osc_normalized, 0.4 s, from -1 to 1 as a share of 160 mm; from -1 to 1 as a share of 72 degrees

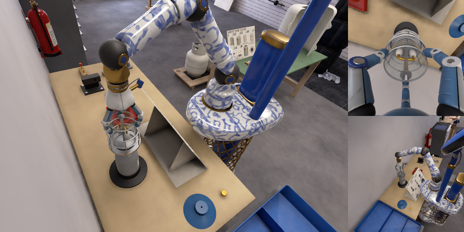R 555 98 340, 1 0 -100, 0 100 0, 86, tips 0 -50 146, 43 24 146, -47 26 146. Base. Camera 616 558 839, -35 -61 -71, -91 40 10

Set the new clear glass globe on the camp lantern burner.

[-0.001, 0.001, -0.026, 0.000, 0.000, 0.000, 0.00, 0.000, 0.000, 0.000, 0.000, 0.000, 0.000, 0.000, 0.000, 0.000, 0.000, 0.000, 0.000]
